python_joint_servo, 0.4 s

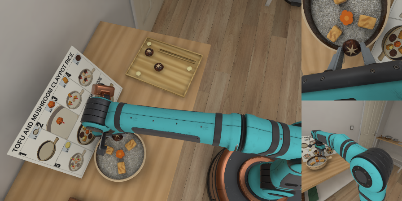R joints -3 10 86 -1 84 74, 764 35 113, 0 -1 -100, 94 33 -1, 42. Camera 528 192 898, 17 -37 -91, -97 -25 -8
arm.servo_j([-0.053, 0.181, 1.503, -0.010, 1.459, 1.291])
arm.gripper.move(0.042)

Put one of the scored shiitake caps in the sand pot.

arm.servo_j([-0.068, 0.189, 1.559, -0.001, 1.391, 1.303])
arm.gripper.move(0.039)
